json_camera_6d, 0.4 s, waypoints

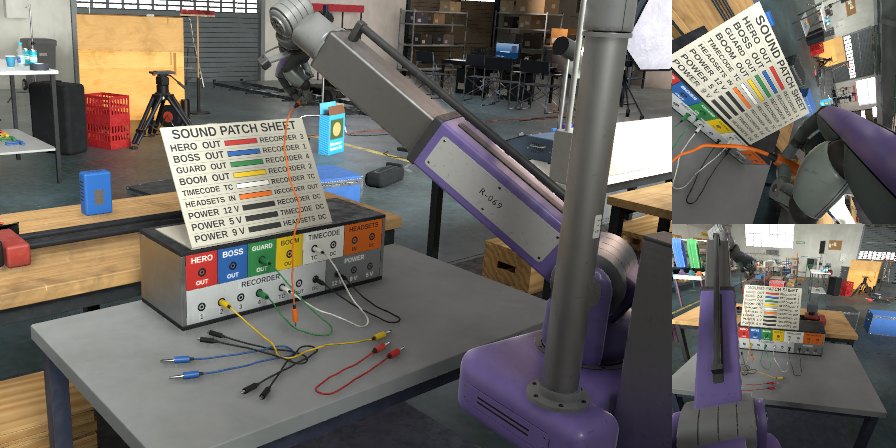R -67 -253 1557, 40 78 48, -48 -27 84, 0, tips 17 38 104, 19 57 103, 7 33 70, -8 29 64, -17 31 57. Base. Camera 751, 4 -96 -28
{"arm": {"position": [-0.067, -0.253, 1.557], "rotation": [-0.781, 0.563, -0.269, -0.481, -0.267, 0.835], "gripper": 0.000, "thumb": [0.017, 0.038, 0.104], "index": [0.019, 0.057, 0.103], "middle": [0.007, 0.033, 0.070], "ring": [-0.008, 0.029, 0.064], "little": [-0.017, 0.031, 0.057]}, "base": [0.000, 0.000, 0.000]}

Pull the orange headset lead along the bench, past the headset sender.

{"arm": {"position": [-0.067, -0.253, 1.557], "rotation": [-0.781, 0.563, -0.270, -0.481, -0.267, 0.835], "gripper": 0.000, "thumb": [0.019, 0.054, 0.091], "index": [0.023, 0.042, 0.093], "middle": [0.007, 0.033, 0.070], "ring": [-0.008, 0.029, 0.063], "little": [-0.017, 0.031, 0.058]}, "base": [0.000, 0.000, 0.000]}
